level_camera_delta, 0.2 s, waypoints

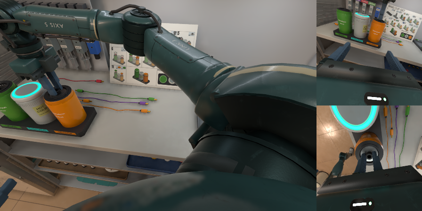R -338 302 370, 0 100 0, 15 0 99, 19. L -385 351 96, 0 18 98, 100 0 0, 105. Base. Head -48 46. Camera 479, 0 72 70, 100 0 0

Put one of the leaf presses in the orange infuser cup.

R500528501500499500491 L500500500500501500500 E500500
